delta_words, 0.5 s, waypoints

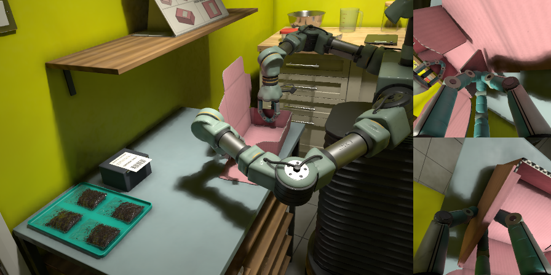R 207 576 1182, 0 100 0, -49 0 -87, 3, tips 0 -15 146, 6 4 144, -4 5 145. L 48 566 951, 33 71 62, -34 70 -63, 0, tips 0 5 147, 6 -4 146, -5 -4 147. Base. Camera 1413, -4 48 88, 100 8 0

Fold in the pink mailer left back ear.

R down 4 tipaway 0 open 10t500520489i478487483m521485481 L right 38 up 1 away 41 ccw 15 open 26t500478486i475514480m527517477 B500500500
